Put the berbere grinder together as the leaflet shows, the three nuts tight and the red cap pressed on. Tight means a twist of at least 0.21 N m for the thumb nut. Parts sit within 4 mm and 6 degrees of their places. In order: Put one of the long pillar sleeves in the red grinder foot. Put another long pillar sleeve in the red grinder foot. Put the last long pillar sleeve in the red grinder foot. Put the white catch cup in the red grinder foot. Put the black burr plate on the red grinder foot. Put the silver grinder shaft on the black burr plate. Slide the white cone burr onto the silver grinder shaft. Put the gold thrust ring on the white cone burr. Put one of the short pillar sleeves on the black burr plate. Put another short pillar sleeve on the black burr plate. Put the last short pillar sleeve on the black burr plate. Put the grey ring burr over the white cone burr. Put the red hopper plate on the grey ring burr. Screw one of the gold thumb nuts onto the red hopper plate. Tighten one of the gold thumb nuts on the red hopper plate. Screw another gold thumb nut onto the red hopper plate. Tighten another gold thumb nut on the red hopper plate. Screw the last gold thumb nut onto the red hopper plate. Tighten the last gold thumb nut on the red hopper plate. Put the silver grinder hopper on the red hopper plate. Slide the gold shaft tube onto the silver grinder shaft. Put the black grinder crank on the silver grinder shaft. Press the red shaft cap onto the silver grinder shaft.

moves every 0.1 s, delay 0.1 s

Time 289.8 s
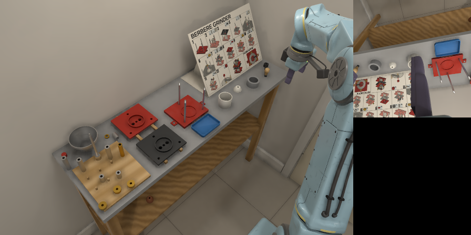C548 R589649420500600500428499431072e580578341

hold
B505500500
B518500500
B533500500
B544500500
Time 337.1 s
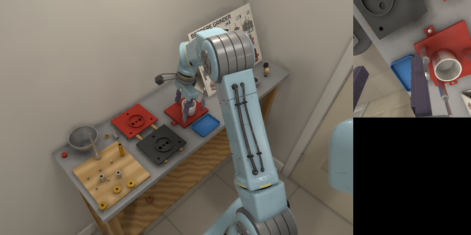C548 R500688434477597488451500587050e527593376

R470525469499486500470
R469533476499487500500
R472537483500490500500
R478539490500492500500
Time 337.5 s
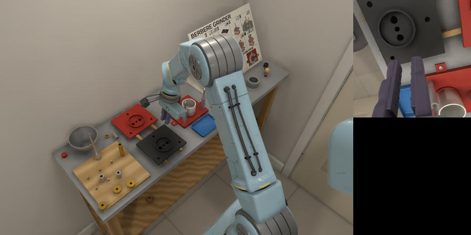C548 R487700421480597483435500576013e521594374

R484537495500495500500
R492530499500498500500
R496520499500499500500
R499510500
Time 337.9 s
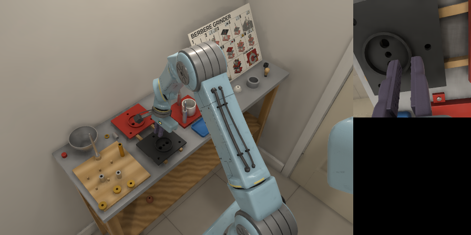C548 R481715419482597482430500572013e514603380

R500504500
hold
hold
R500507500
R500514500
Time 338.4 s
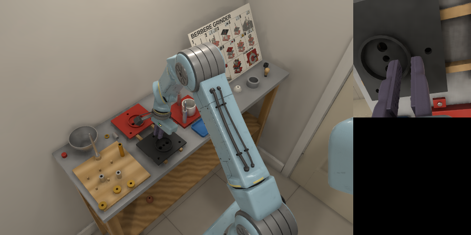C548 R481717419482597482430500572013e513604381

R501515499
R502511498
R502505498
hold
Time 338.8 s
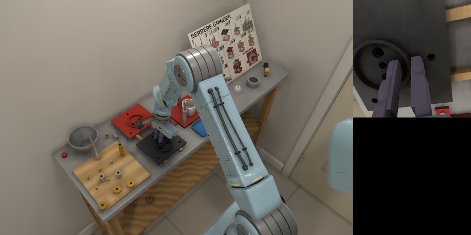C548 R481722418482597482430500572013e513607384

hold
R500500500500500500487
hold
hold
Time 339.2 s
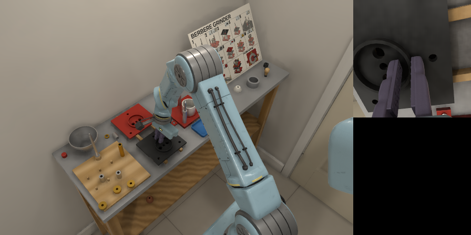C548 R482723418482597482430500572005e513607384

hold
hold
hold
hold
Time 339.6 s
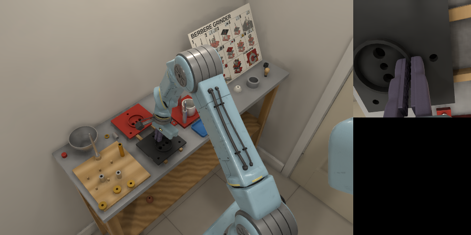C548 R482723418482597482430500572004e513607384

hold
R500491500
R500480500
R502466500
R505456501
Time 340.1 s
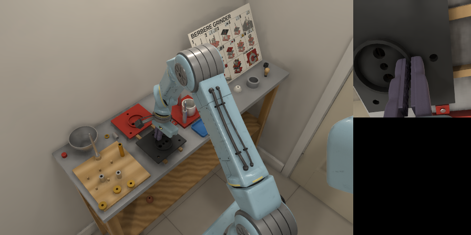C548 R482719418482597482430500572004e513605382

R510451503
R515449505e520475482
R522454512
R527458521
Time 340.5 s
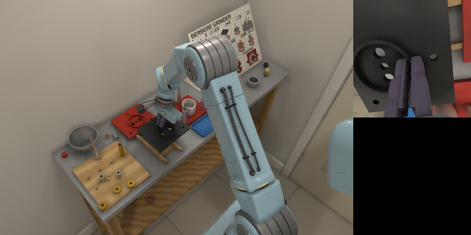C548 R486699419482597482430500572004e520594373

R529469530500501500500
R528477538
R526485544500501500500
R522492548
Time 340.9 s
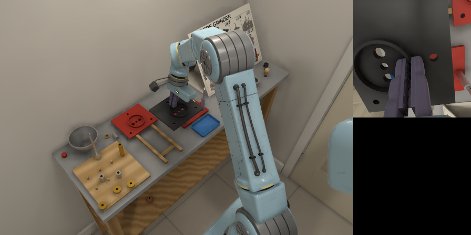C548 R498684432481597482431500572004e527592374

R517499550500501500500
R514503551
R509506547500501500500
R506509539
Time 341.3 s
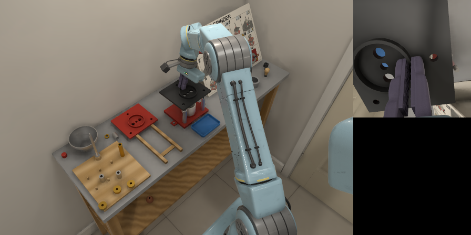C548 R505683453481597482431500573004e530604388

R503512525
R501513512
R499507503
hold
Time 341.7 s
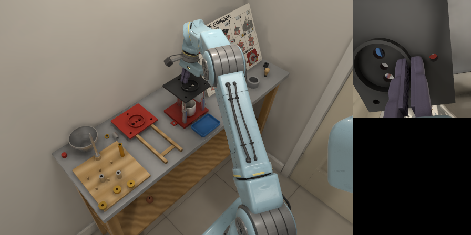C548 R507689465481597482432500573004e530616397

R500499500
hold
hold
R500501499
R501502499499501499500
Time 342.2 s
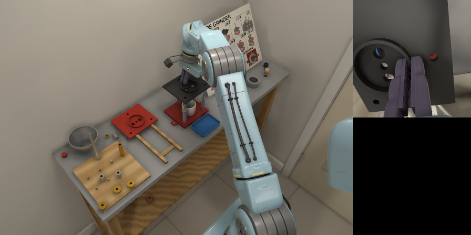C548 R507690466481597482432500573004e530616397

R501503499
R500502500
R500502500
R500501500
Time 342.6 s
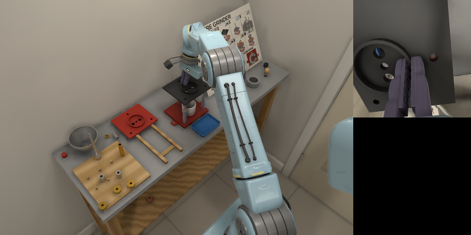C548 R507691465482597482432501574004e530617398

R500500499
hold
R500499500
hold
hold
